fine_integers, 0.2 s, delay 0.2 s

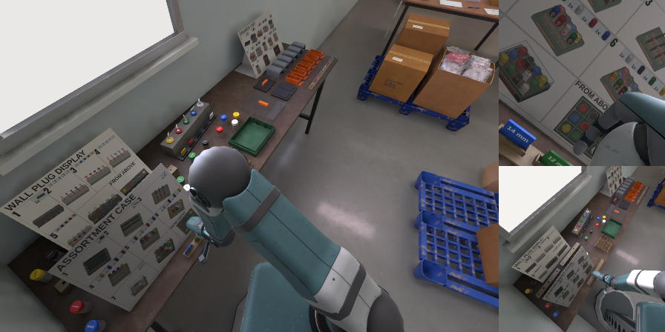R 247 440 60, 4 9 -99, 42 90 10, 9, tips 15 29 125, 16 64 125, 6 43 74. Base. Camera 11 189 910, 56 12 -82, 21 -98 0
24684,43973,6042,6738,30441,1537,942,1513,2941,12464,1556,6419,12542,626,4345,7398,0,0,0

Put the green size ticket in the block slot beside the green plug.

24553,44657,5158,6602,30467,1547,935,1529,2935,12462,1544,6453,12543,660,4342,7395,2,0,1
